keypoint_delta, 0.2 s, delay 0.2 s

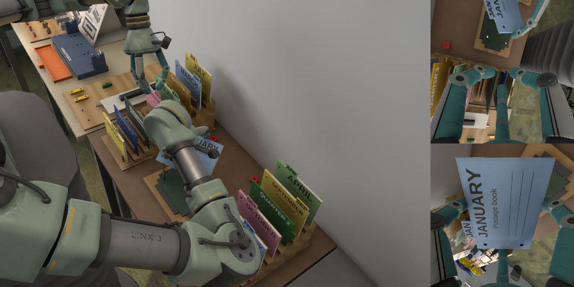R -38 692 621, 13 86 49, -78 39 -49, 119, tips 0 -64 147, 58 37 146, -60 37 146. L -142 592 754, 15 91 -39, -17 -37 -91, 28, tips 0 22 147, 19 -11 146, -19 -11 147. Base. Camera 870, 4 73 68, 100 -5 0

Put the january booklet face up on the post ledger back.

R521515515499572374475487455t500511501i493492501m503496501 L464504503460532561482508551t500500500i500500500m501500500 B500500500
